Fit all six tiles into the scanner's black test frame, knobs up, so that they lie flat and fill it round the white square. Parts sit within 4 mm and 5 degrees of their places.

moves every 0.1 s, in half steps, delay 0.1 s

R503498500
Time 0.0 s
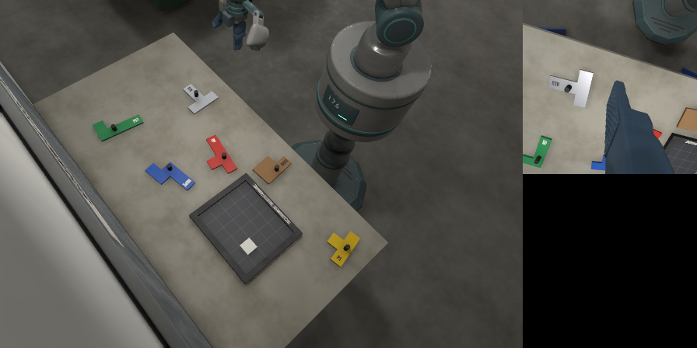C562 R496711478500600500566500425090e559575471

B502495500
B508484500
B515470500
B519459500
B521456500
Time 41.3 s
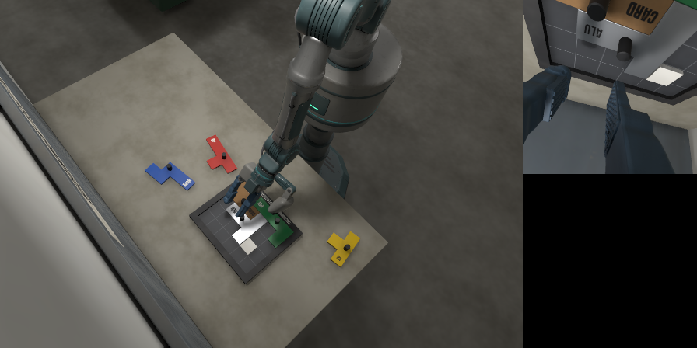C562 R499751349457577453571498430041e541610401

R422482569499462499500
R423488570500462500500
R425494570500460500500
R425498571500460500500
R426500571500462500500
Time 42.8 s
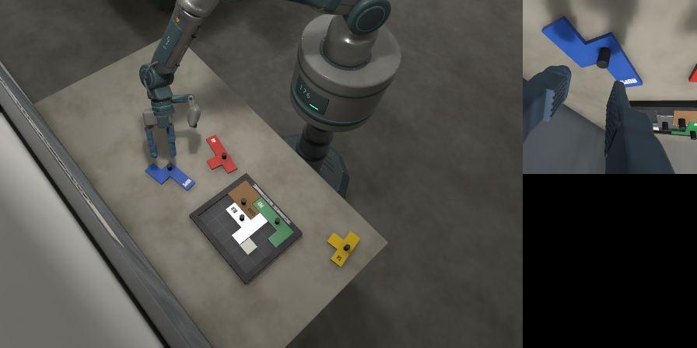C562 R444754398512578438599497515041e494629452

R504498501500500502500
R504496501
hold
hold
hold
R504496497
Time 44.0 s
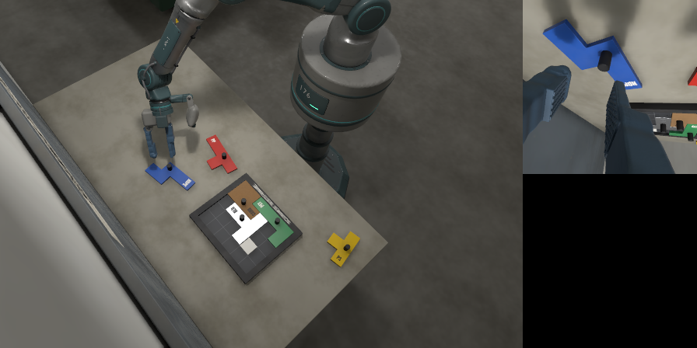C562 R444755398512578438599498516041e493629452

R503522492
R504530488
R502528484
R504526482
R506522485
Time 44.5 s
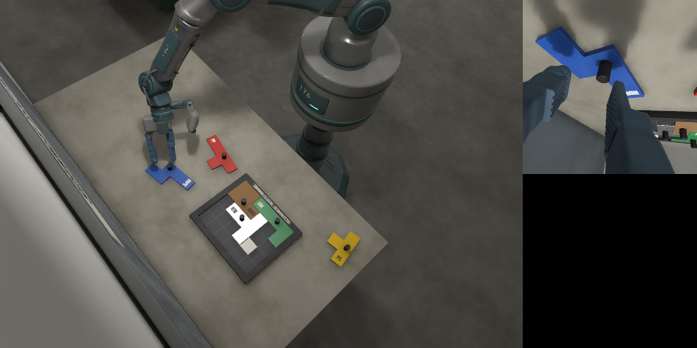C562 R444761395512578438599498516041e492635450

R504516488
R504514488
R503510490
R503508492
R503502496
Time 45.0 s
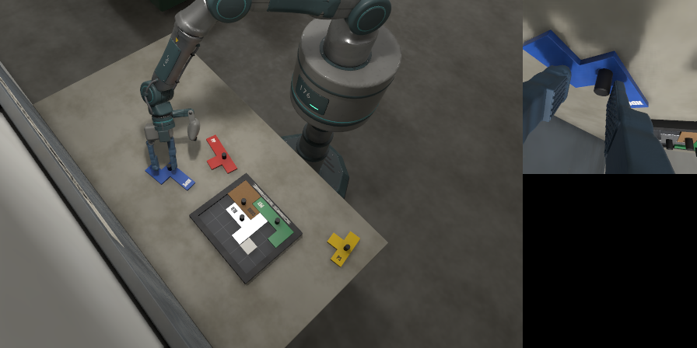C562 R445766392512578438599498516041e491640448

hold
R504496501500500502460
hold
hold
hold
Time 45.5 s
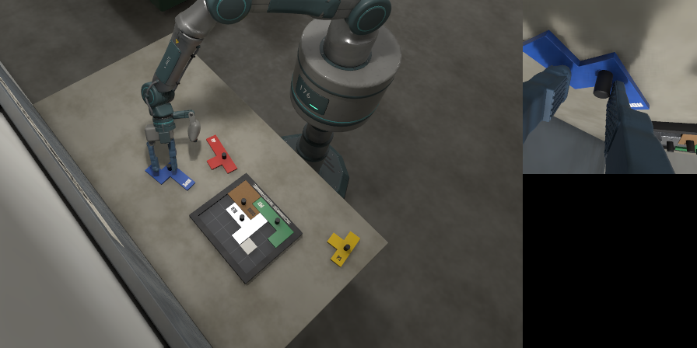C562 R445767392511578438599498516041e491640448

hold
hold
R502496500
R502488500
R502476500
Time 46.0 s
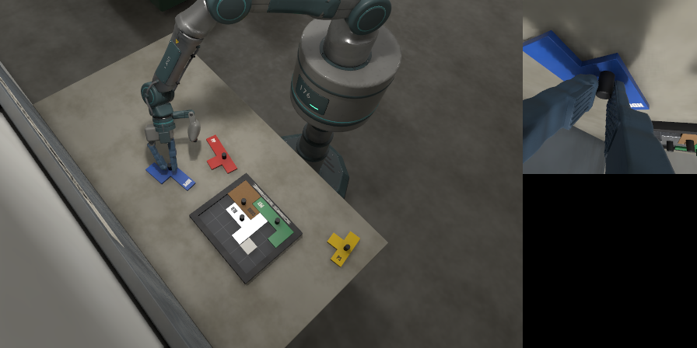C562 R445767392511578438599498516014e491640448

R502462498
R504454499
R502450500
R502454500
R502472500
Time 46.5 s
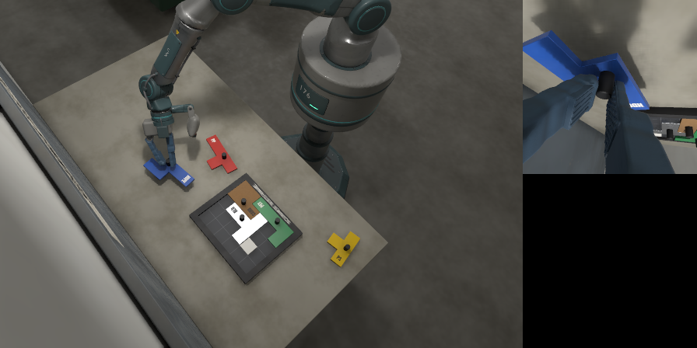C562 R445758391511578438599499516014e494632448

hold
hold
R504496501
hold
R509494495500504500500
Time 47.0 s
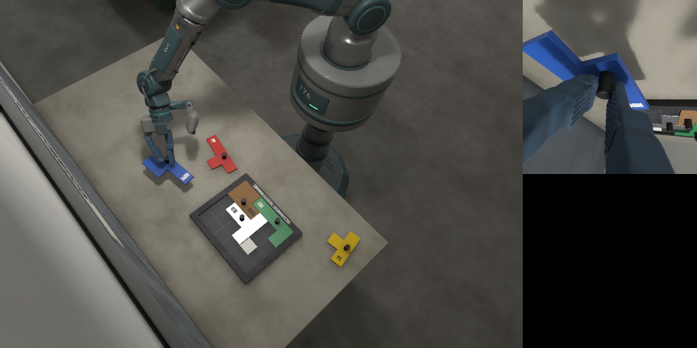C562 R444755391511578438599498516014e494630448

R518490484500510500500
R530486471500518500500
R538482466500524500500
R546482461500528500500
R552480455500530500500
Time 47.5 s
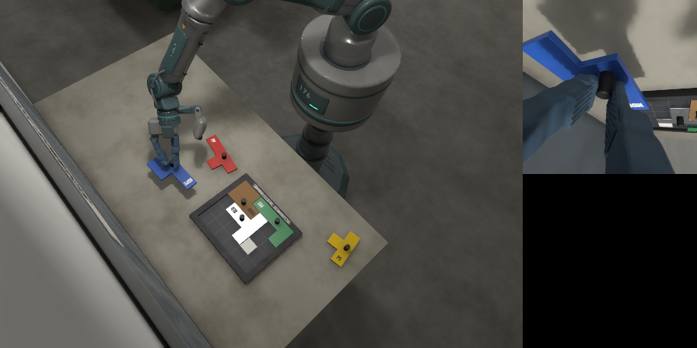C562 R449753387505578437600498506014e498624445

R556480449500534500500
R559482448500536500500
R558484449500536500500
R558486451498536499500
R558488450497536499500
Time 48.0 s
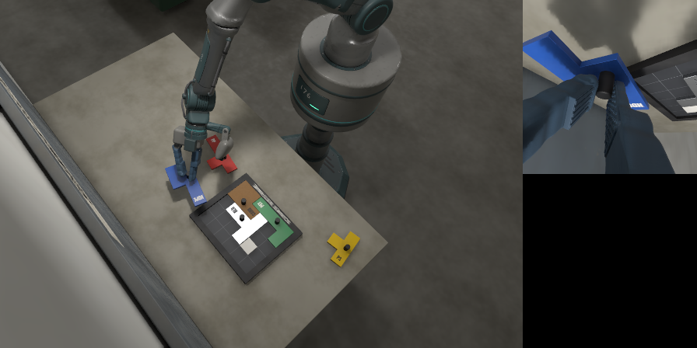C562 R464748373484578439596498472014e510612432

R557490449500536500500
R558492450500536500500
R557492451500536500500
R557494453500538500500
R556496452500538500500
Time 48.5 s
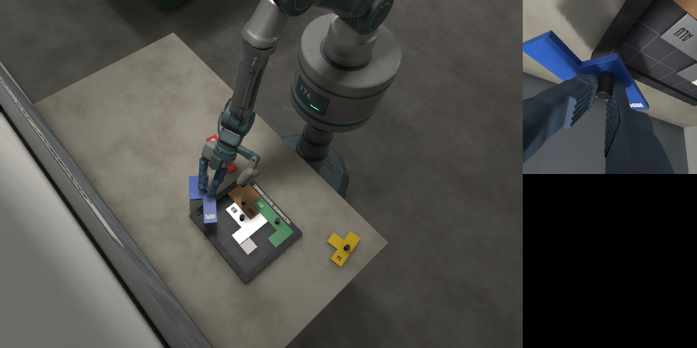C562 R479746359465578447581497442014e525607416

R557498453499538501500
R558500453499536501500
R557500454500536500500
R556500455500538500500
R557502456500538500500
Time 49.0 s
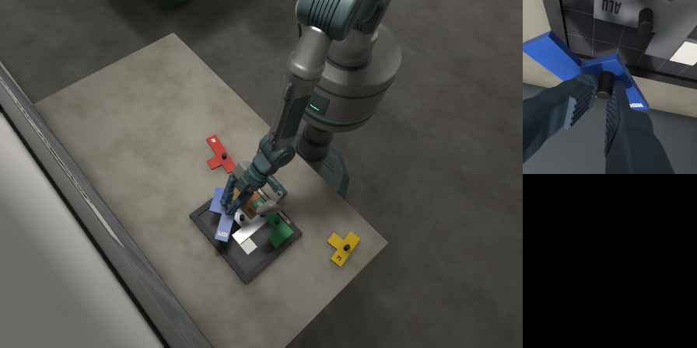C562 R495747346449577462557497418014e545608400

R557504454499538502500
R559506455499538502500
R558506456498536499500
R557512459498536499500
R555516459498534500500
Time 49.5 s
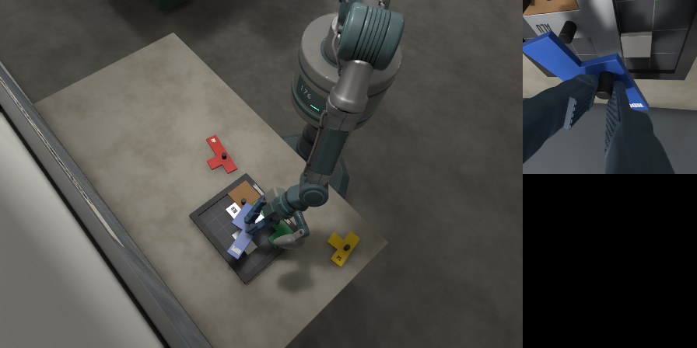C562 R511749332439577481525497403014e562616388

R548528467500528500500
R534538477500520500500
R519544489498512500500
R508538498
R502524502
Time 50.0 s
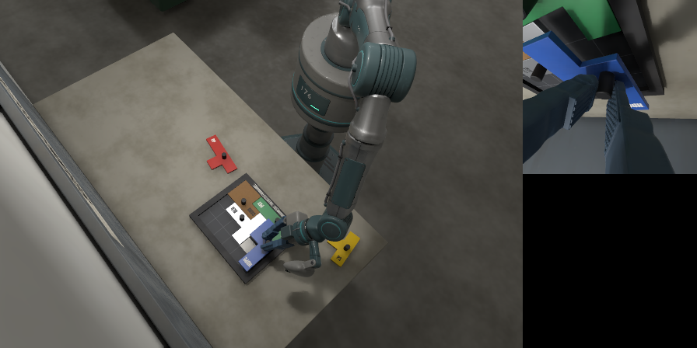C562 R521757324437577496503497400014e571630380

R500508502
hold
hold
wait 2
R498496506
hold
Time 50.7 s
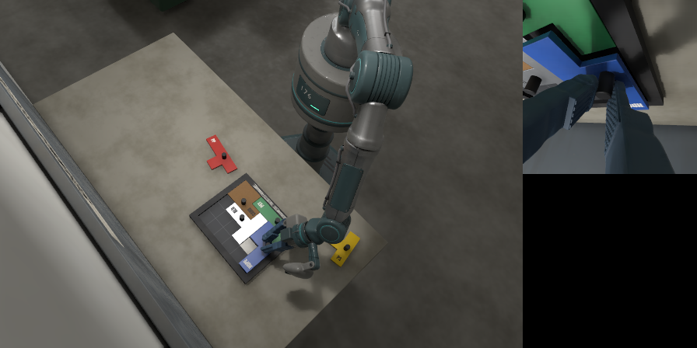C562 R522761324437577495502496400014e571633379

R498496506500502500500
R500496504
hold
hold
R500500502
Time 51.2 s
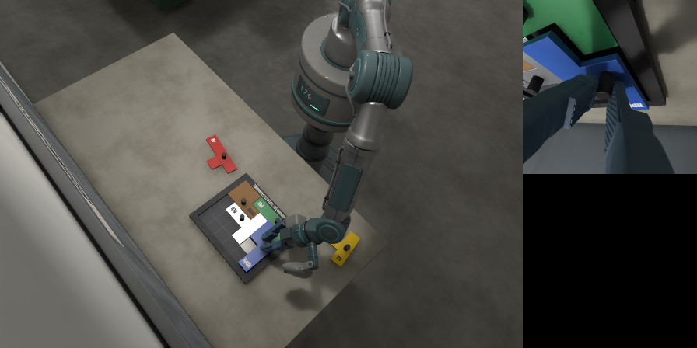C562 R521761324437577496501496400014e571633379

R500504502
R500506502
R500506504
R502506504
R502506504
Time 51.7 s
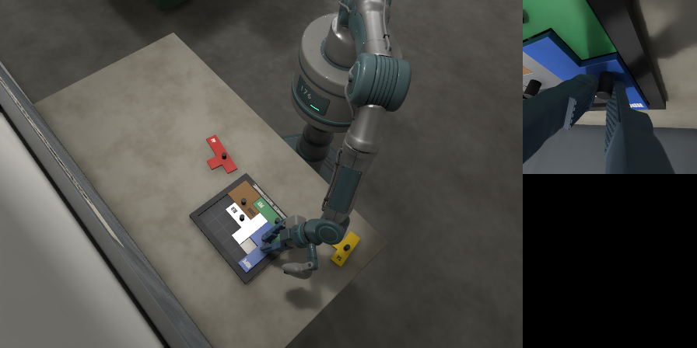C562 R521763324437577496501496400014e571634379

R500506502
R498504502
R500502502
hold
hold
R500498502500500500512
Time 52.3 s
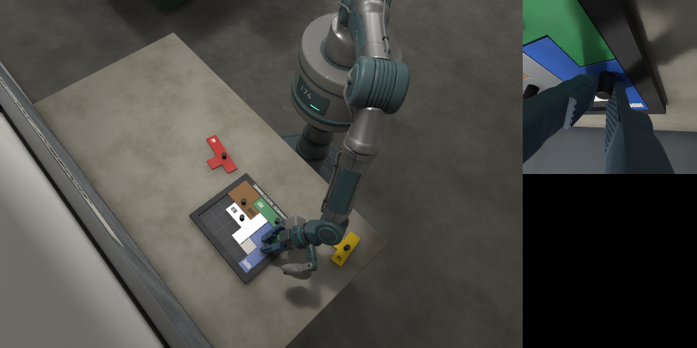C562 R521765324437577496501496400014e571636378

hold
hold
hold
hold
hold
R500476502
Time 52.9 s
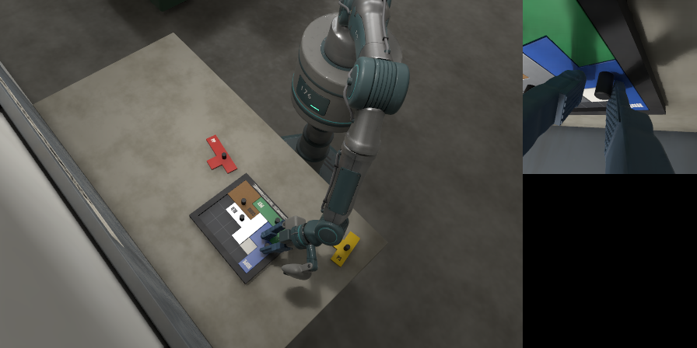C562 R521765324437577496501496400026e571636378

R500456502500500500514
R496438510500502500500
R488434528500508500500
R475440558500518500500
R463456588500528500500
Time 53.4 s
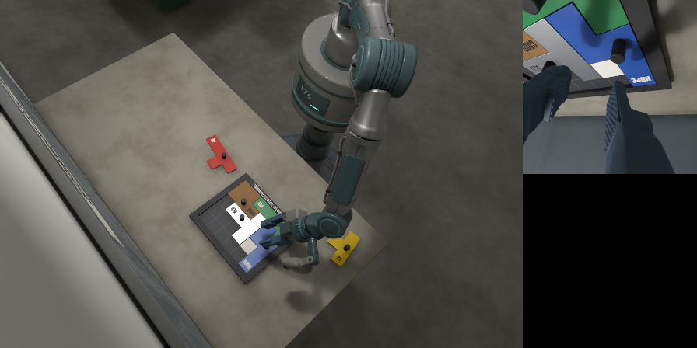C562 R520752327437577498498496400040e571626382

R456472602500532500500
R454482605502534500500
R456488607502534500500
R456492607502534499500
R456496609500534500500
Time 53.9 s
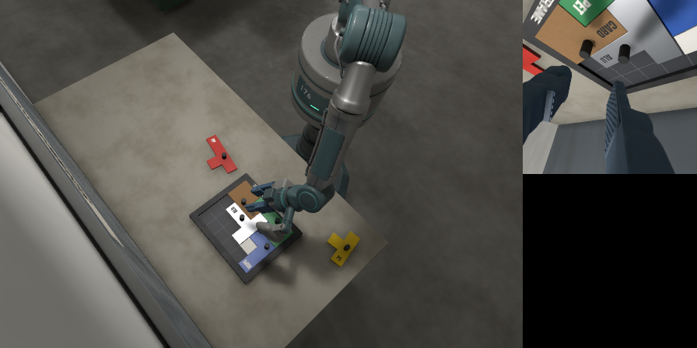C562 R508747354440578517469496405040e562615389

R456500607501534502500
R457504606503534501500
R458510606502534499500
R460516601500532500500
R463520596501530502500
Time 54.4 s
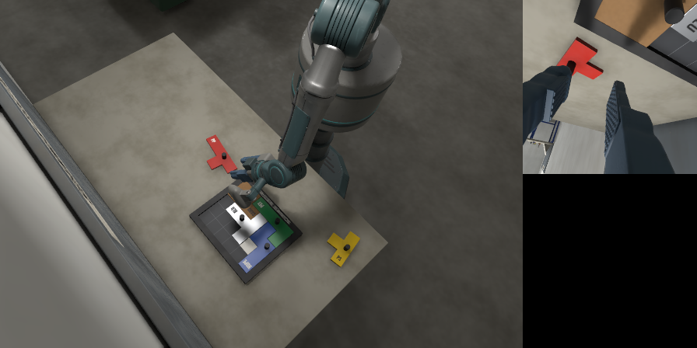C562 R496749382448578534441496419040e549612395

R469520582503526500500
R473518568501522499500
R479514552500516500500
R487510540500512500500
R494504522
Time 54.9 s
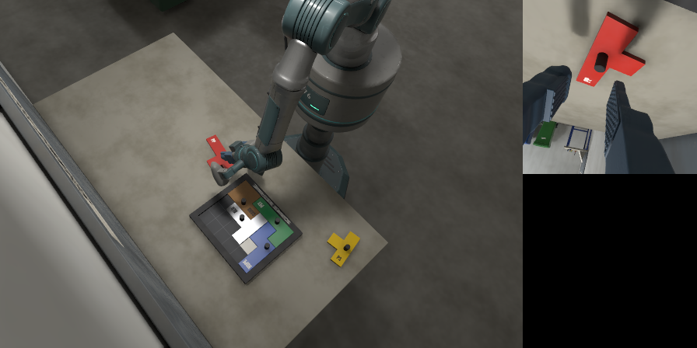C562 R488754400456578545426497433040e537616400

hold
R502498501
hold
hold
hold
R498510506
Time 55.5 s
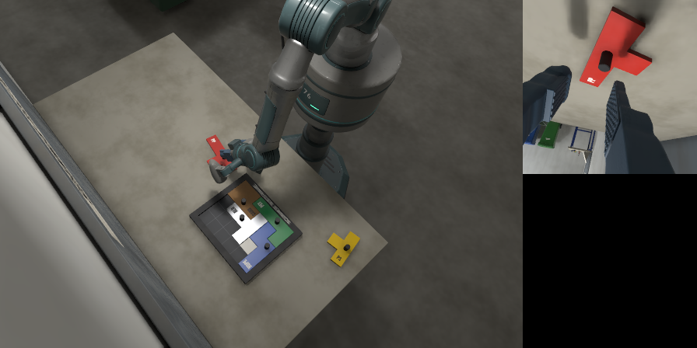C562 R488755402457578546425497434040e535616401

R495524509
R492530512
R490530515499500502500
R491526516
R493522515
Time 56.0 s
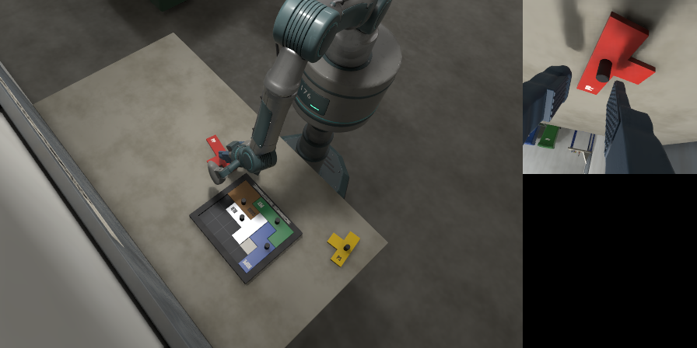C562 R486761404457578546425497434040e533621400

R493518512
R493516512
R494512511
R496508507
hold
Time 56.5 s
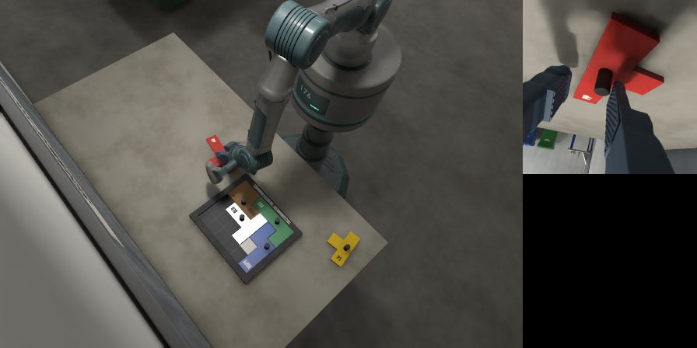C562 R484767407457578546425497434040e529626400

hold
hold
R500498503500500500460
hold
hold
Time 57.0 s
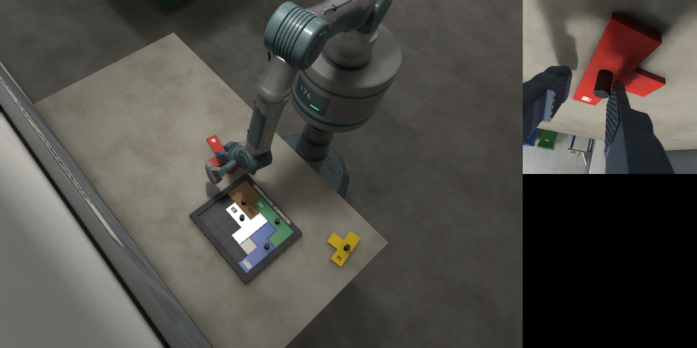C562 R484767407457578546425497434034e529626400

hold
hold
hold
R502492501
R502484501
R502470501
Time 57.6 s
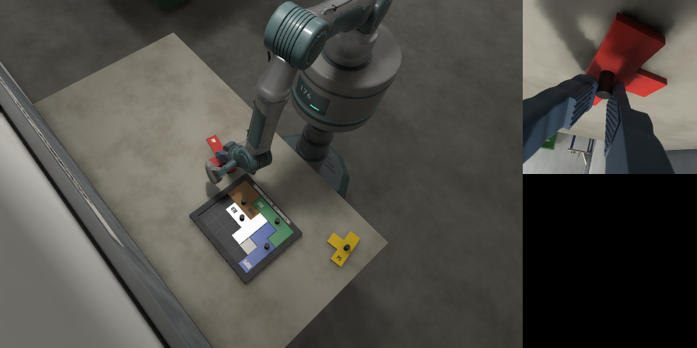C562 R484767407457578545425497434014e529626400

R502458504
R502452504
R500452503
R500462500
hold
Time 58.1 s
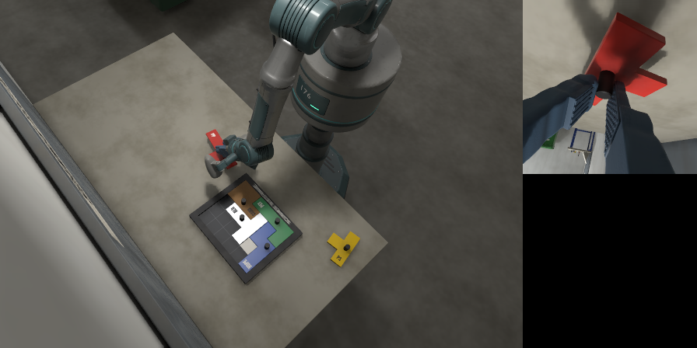C562 R484757407457578545425496434014e531617403

R500494503
hold
hold
R501496496500492500500
R502492488500484500500
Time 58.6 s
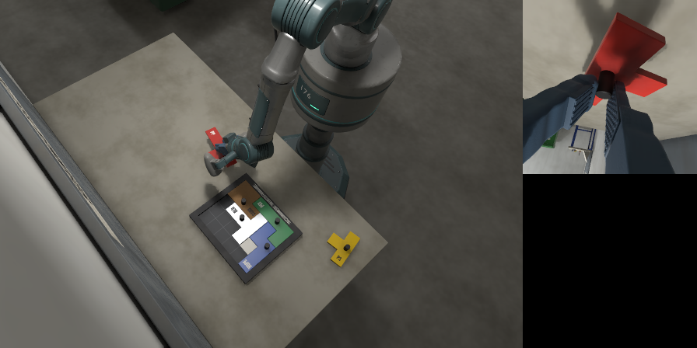C562 R484755407457578546425497434014e532615404

R502490483500478500500
R499488480500474500500
R499488476500468500500
R499488474498464501500
R501488472498464501500
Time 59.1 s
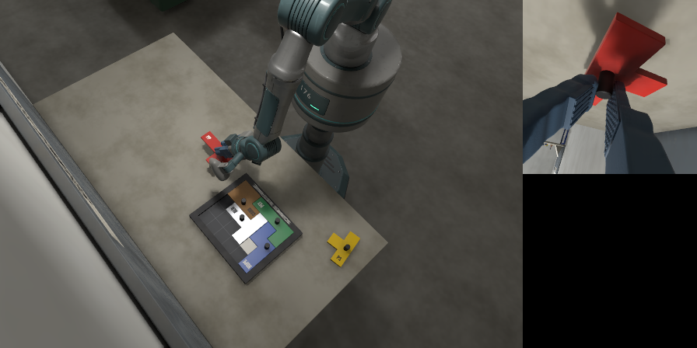C562 R484753402448578535441497419014e535613403

R500488471500464500500
R500488472500462500500
R500488473499462498500
R502490471499462498500
R502490472500464500500
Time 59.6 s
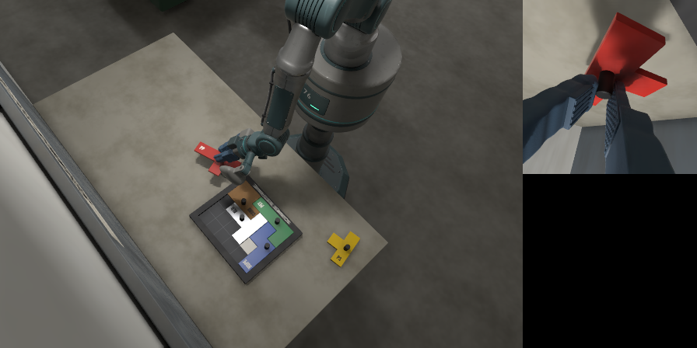C562 R484750394439578515472497404014e538609405

R501490471498464500500
R501490471498462500500
R501492472500462500500
R503492472500462500500
R504492470498462500500
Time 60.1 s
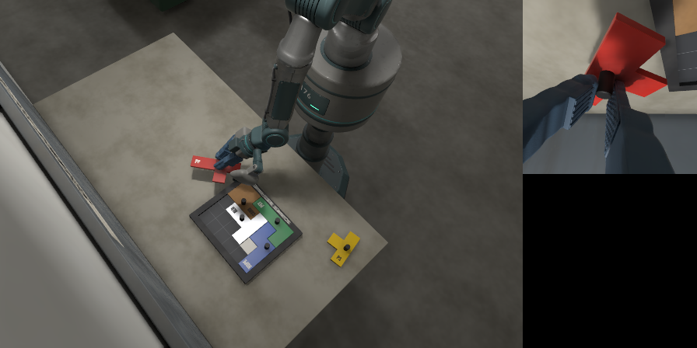C562 R484748386437578493507497400014e537606407

R504492470498462500500
R503494472500464498500
R505494472501464498500
R505494472498462499500
R505496472498462499500
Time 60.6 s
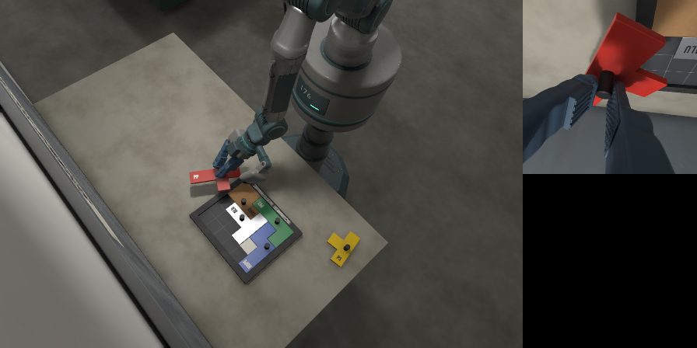C562 R485747377444578473541497409014e534604411

R504496471498462499500
R503496472498462499500
R507496473500462500500
R506496474500462500500
R506498473499462499500
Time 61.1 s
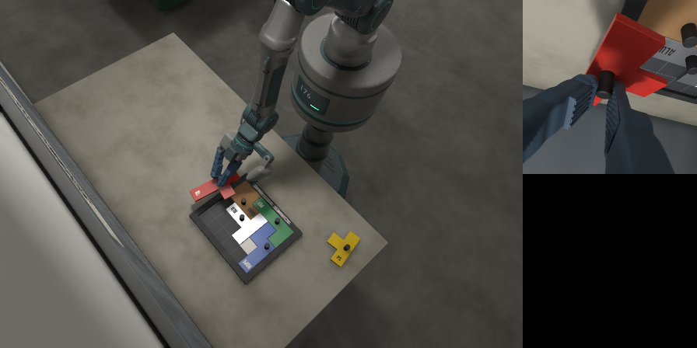C562 R486747369457578455570497429014e529604415

R505498473499462499500
R507498474499462498500
R506498474498464501500
R507498473498464501500
R509498473499462498500
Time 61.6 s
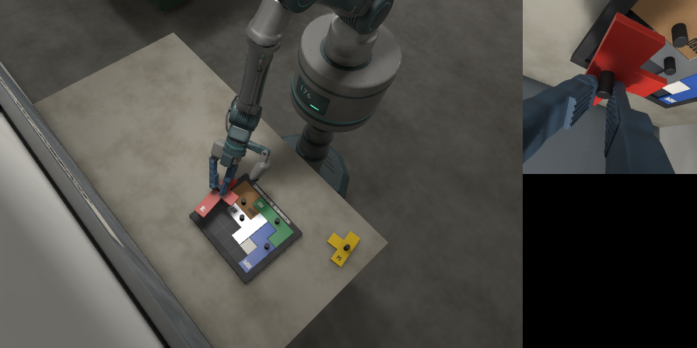C562 R487747361475578442590497457014e524606418

R508498473499462498500
R508498474500462500500
R508498475500462500500
R508500476500462500500
R507500477498462500500
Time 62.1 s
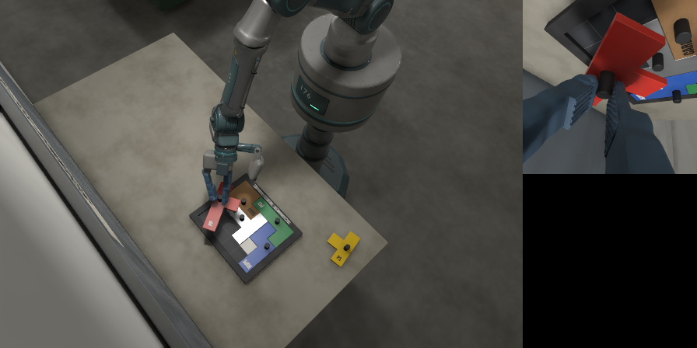C562 R489747354497578437600497491014e520610419

R509500476498462500500
R509500476500462500500
R508502475500462500500
R508502477500464500500
R508504477500464500500
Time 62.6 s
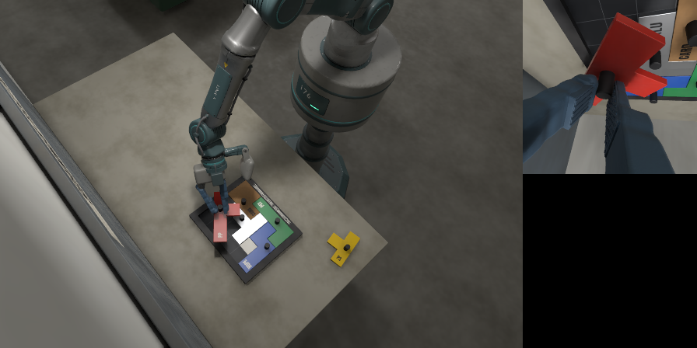C562 R490748347519578440596497526014e517617418

R509504478498464499500
R509504478498462499500
R506504478500462500500
R506506478500464500500
R507510478497466501500
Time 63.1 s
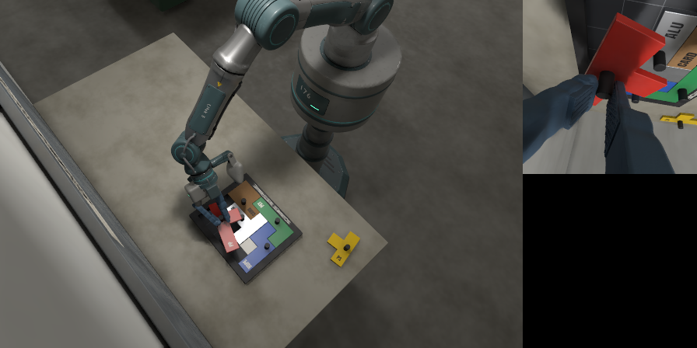C562 R492750340539578450581496558014e514628413

R507514480497468500500
R505526486499474502500
R504538490500482500500
R502542496
R500534500498498501500
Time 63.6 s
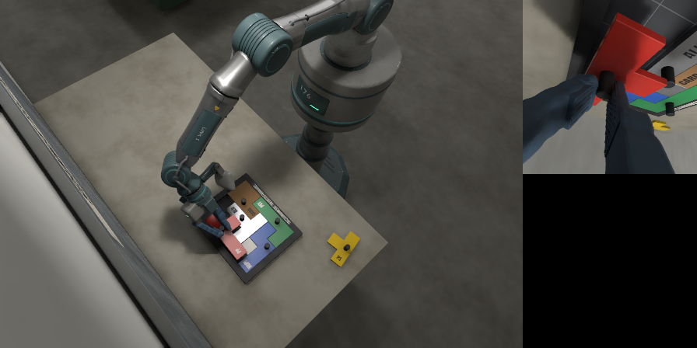C562 R493756335551578462563497578014e513643408

R501516502
R501502502
R501496502500500500500
hold
hold
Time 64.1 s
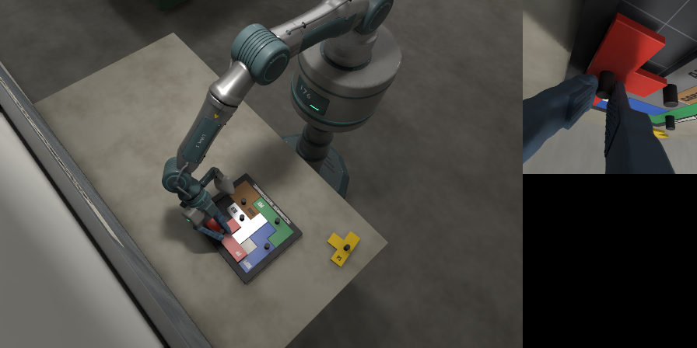C562 R493762335551578462562497578014e512648407

hold
hold
R503498503
R504498502
hold
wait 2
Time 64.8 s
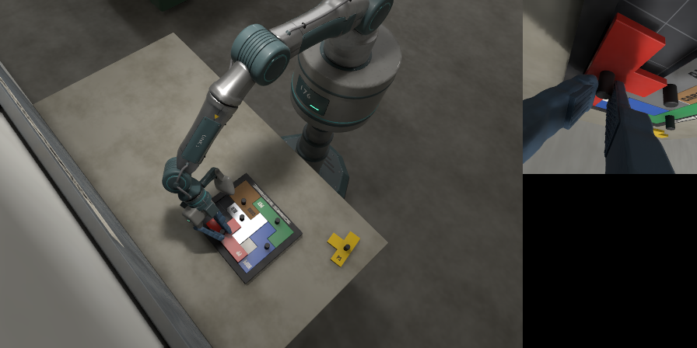C562 R493762335551578463562497578014e512648407

R500498503500498500500
R498500504
hold
R503502503
R503504503
R503506503
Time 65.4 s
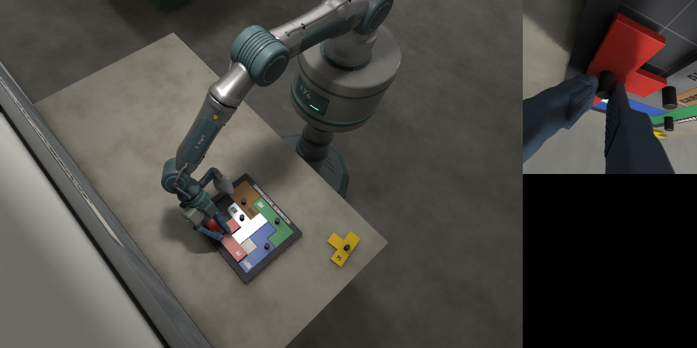C562 R493762335551578463561497579014e512649407

R501506502
R501506502
R503504500
hold
R503500500
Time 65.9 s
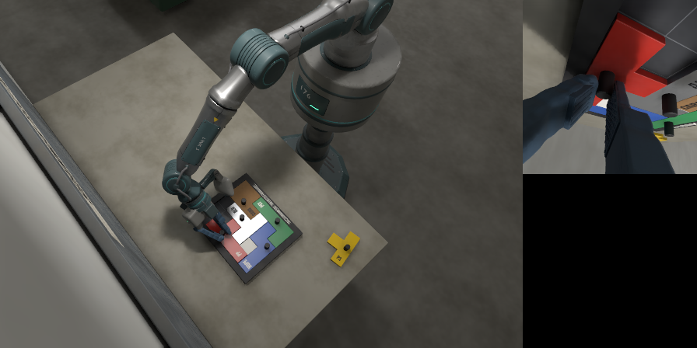C562 R493765335551577463561497579014e512651407

hold
R501500502
hold
hold
R501500502500500500512
hold
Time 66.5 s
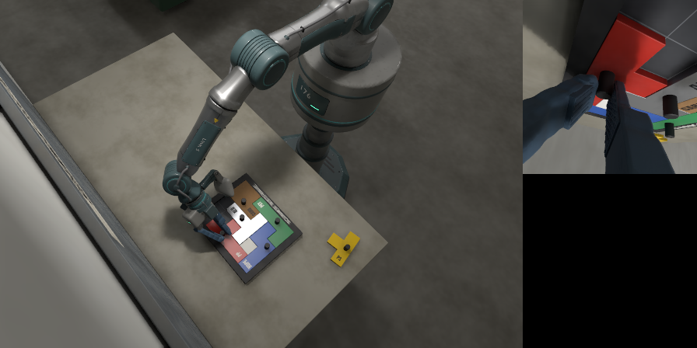C562 R493765335551578463561497579014e512651407

hold
hold
hold
hold
R504476505
R507456505500500500514
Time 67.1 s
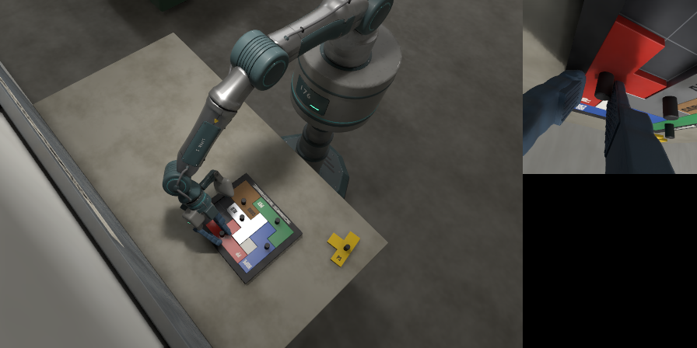C562 R493765335551578463561497579026e512652407

R515438503
R530436501500496500500
R558442498500492500500
R586458497500490500500
R600472495500488500500
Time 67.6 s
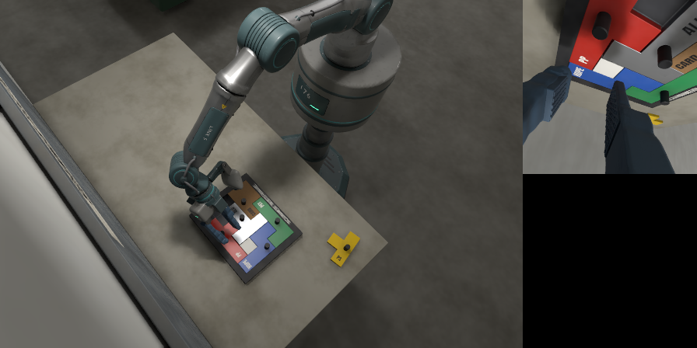C562 R502751335552578465559497581040e516636407

R606480495500486500500
R608486496500486500500
R609490496499488498500
R608492497499488498500
R607496498500486500500
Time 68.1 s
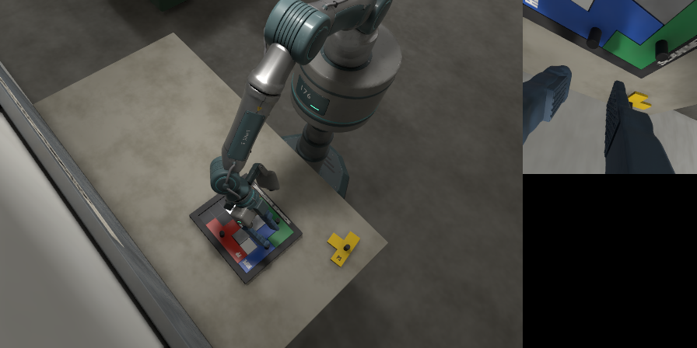C562 R531747333556578470550498587040e529624401

R606498495500486500500
R607502496502486499500
R606506497500488500500
R604510498499488498500
R598514498499488498500
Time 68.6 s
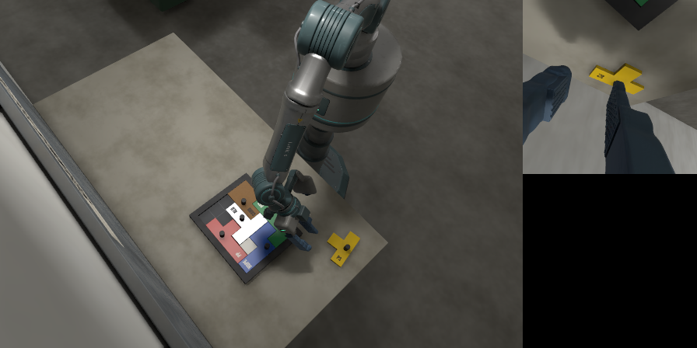C562 R560749331558578477539498592040e544619394

R593516499499488498500
R581516497500490500500
R566516500500492500500
R551512500
R537508502497496499500
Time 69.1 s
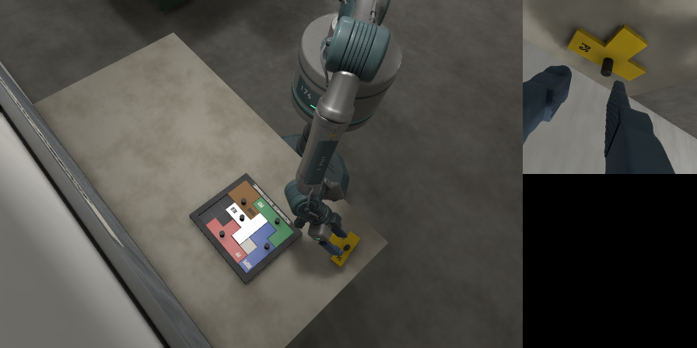C562 R582754330560578483530497595040e557621387

R520504502
hold
R501496502
hold
hold
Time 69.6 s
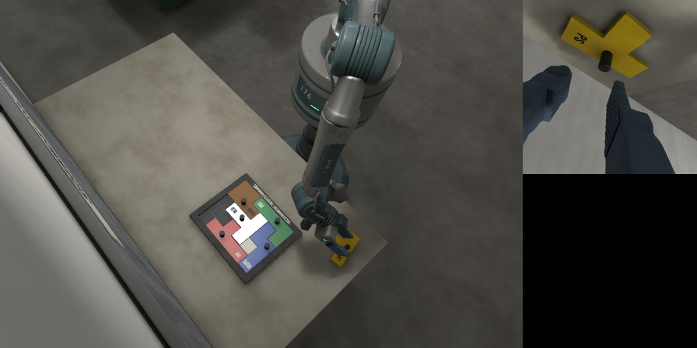C562 R585755330561578483529498596040e559622386

hold
R503510501
R508524499501500502500
R512530498
R516528497
R516524497
